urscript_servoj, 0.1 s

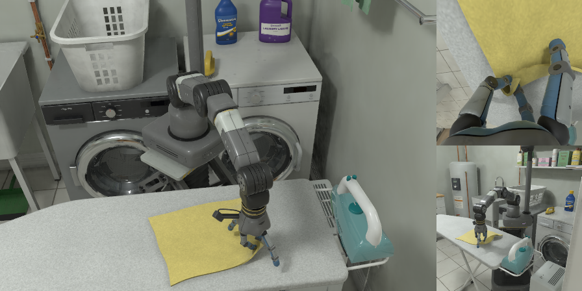R joints 30 60 51 0 69 -112, 473 -260 915, 0 -1 -100, 14 99 -1, 0, tips 0 -2 122, 80 0 119, 0 10 126, -81 0 119. Torso joints 230. Camera 891 -880 1816, -51 61 -61, 78 63 -3
servoj([0.5202, 1.0494, 0.8815, -0.0052, 1.2053, -1.9490])
rq_move(255)
set_thumb([0.000, -0.002, 0.122])
set_index([0.080, 0.000, 0.119])
set_middle([0.000, 0.010, 0.126])
set_ring([-0.081, 0.000, 0.119])
set_torso([0.230])

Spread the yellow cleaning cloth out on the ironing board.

servoj([0.5203, 1.0499, 0.8806, -0.0048, 1.2059, -1.9500])
rq_move(188)
set_thumb([0.000, -0.024, 0.123])
set_index([0.094, 0.000, 0.111])
set_middle([0.000, 0.025, 0.123])
set_ring([-0.095, 0.000, 0.110])
